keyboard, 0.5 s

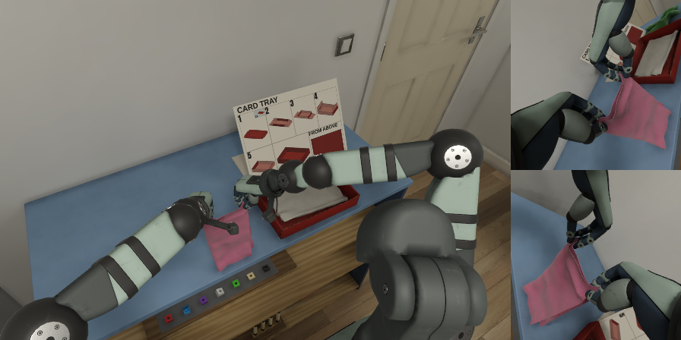R -25 672 543, -11 99 7, -83 -13 54, 0, tips 14 38 102, 16 49 105, 3 47 105, -11 43 102. L -116 664 496, 0 99 12, 3 12 -99, 0, tips 13 -34 103, 20 -44 105, 3 -44 105, -11 -39 102. Base. Camera 911, 0 71 71, 100 0 0

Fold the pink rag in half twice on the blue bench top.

R> r1 s1 L> d1 r1
